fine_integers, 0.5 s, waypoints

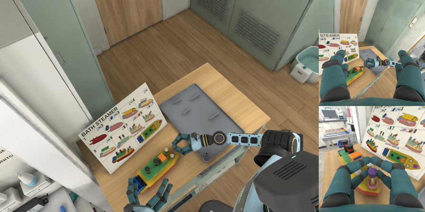R 451 -206 118, 84 47 -25, 49 -87 -1, 0, tips 19 -9 128, 19 4 126, -19 15 130, -19 -15 130. L 415 73 423, 25 -95 -18, -87 -30 38, 112, tips 19 66 131, 19 -66 131, -19 -66 131, -19 66 131. Base. Camera 254 215 1241, 28 -45 -85, -89 -45 -6
45097,-20620,11781,-21888,-5661,-16966,0,1857,-936,12781,1857,413,12636,-1857,1494,12993,-1857,-1470,13007,41530,7314,42294,16785,-8289,10234,11170,1857,6612,13103,1857,-6615,13100,-1857,-6615,13100,-1857,6615,13100,0,0,0

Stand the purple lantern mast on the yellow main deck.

45105,-20572,11340,-21894,-5662,-16961,0,1857,-847,12760,1857,207,12544,-1857,257,12508,-1857,-218,12506,41524,7303,42297,16779,-8297,10244,11170,1857,6612,13103,1857,-6616,13100,-1857,-6616,13100,-1857,6616,13100,-9,21,0
